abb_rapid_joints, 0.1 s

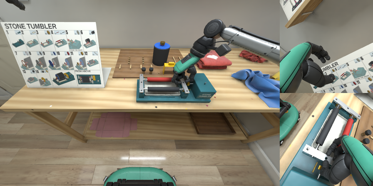R joints 102 51 -81 90 105 -87 -46, 531 -211 58, -12 -31 -94, 4 95 -31, 4, tips 18 34 106, 18 61 107, 7 45 64, -10 42 57, -22 41 52. L joints 146 76 -95 114 64 -73 49, 574 335 353, 48 9 -87, -86 -15 -49, 38, tips 15 -20 125, 24 -73 125, 6 -73 125, -10 -40 66, -21 -39 59. Torso joints 143. Base. Head 0 34. Camera 200 0 374, 65 0 -76, 0 -100 0
T_ROB_R: MoveAbsJ [101.8,51.1,-81.4,89.6,105.4,-87.4,-46.0], vmax, fine, tool0;
T_ROB_R: g_MoveTo 4.3;
T_ROB_R: Set_thumb [17.9,33.7,106.0];
T_ROB_R: Set_index [18.1,61.3,107.5];
T_ROB_R: Set_middle [6.7,44.8,63.5];
T_ROB_R: Set_ring [-10.3,42.4,57.0];
T_ROB_R: Set_little [-21.7,41.3,51.8];
T_ROB_L: MoveAbsJ [146.4,75.6,-95.3,114.1,63.9,-72.9,49.1], vmax, fine, tool0;
T_ROB_L: g_MoveTo 38.0;
T_ROB_L: Set_thumb [14.8,-20.3,124.7];
T_ROB_L: Set_index [23.7,-73.4,125.1];
T_ROB_L: Set_middle [6.2,-73.3,125.3];
T_ROB_L: Set_ring [-9.5,-40.2,66.4];
T_ROB_L: Set_little [-21.0,-38.8,59.2];
Set_torso [142.7];
Set_base [0.0,0.0,0.0];
Set_head [0.1,34.4];

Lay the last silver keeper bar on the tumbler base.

T_ROB_R: MoveAbsJ [101.8,51.0,-81.4,89.6,105.3,-87.4,-45.9], vmax, fine, tool0;
T_ROB_R: g_MoveTo 1.1;
T_ROB_R: Set_thumb [17.4,35.2,105.4];
T_ROB_R: Set_index [18.1,59.8,107.5];
T_ROB_R: Set_middle [6.7,44.3,63.9];
T_ROB_R: Set_ring [-10.6,41.9,56.6];
T_ROB_R: Set_little [-21.0,40.4,52.6];
T_ROB_L: g_MoveTo 37.9;
T_ROB_L: Set_thumb [14.7,-20.4,124.7];
T_ROB_L: Set_middle [6.2,-73.6,125.3];
T_ROB_L: Set_ring [-9.6,-40.3,66.4];
T_ROB_L: Set_little [-20.8,-38.8,59.2];
